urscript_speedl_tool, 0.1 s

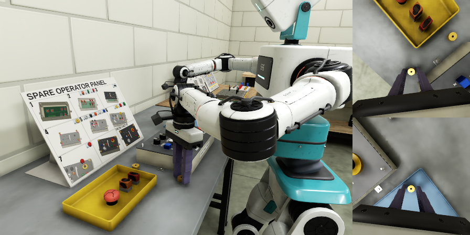R 27 382 1129, 0 100 0, -35 1 94, 37. L 29 389 641, 0 100 0, -54 0 84, 36. Base. Camera 407, 1 30 96, 100 -3 0

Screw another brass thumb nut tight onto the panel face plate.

speedl(in_tool([0.002, -0.003, 0.008, 0.00, 0.00, 0.00]), a=5) # right
rq_move(182) # right
speedl(in_tool([0.000, 0.000, 0.000, 0.00, 0.00, 0.00]), a=5) # left
rq_move(184) # left
set_base([0.000, 0.000, 0.00])
